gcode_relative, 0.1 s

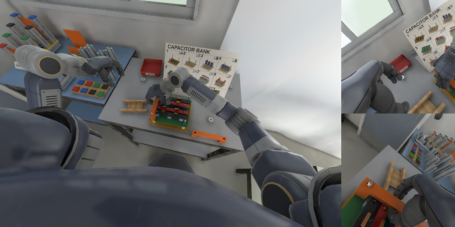R 417 168 111, 0 2 -100, 0 100 2, 34, tips 15 22 124, 24 71 126, 7 71 125, -10 41 59, -22 40 53. L 402 320 281, 13 -16 -98, -98 10 -15, 49, tips 15 -14 124, 24 -77 125, 6 -79 125, -10 -40 66, -21 -39 59. Base. Head 12 63. Camera 95 15 660, 44 9 -89, 21 -98 0

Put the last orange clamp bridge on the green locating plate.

T1 G91 G1 X0.0 Y0.0 Z0.0 A0.0 B0.0 C0.0 S34.6
T1 M100 (little) -0.1 0.7 1.2
T2 G91 G1 X0.0 Y0.0 Z0.0 A0.0 B0.0 C0.0 S45.6
T2 M100 (thumb) 0.0 1.6 0.0
T2 M100 (middle) 0.0 1.3 0.1
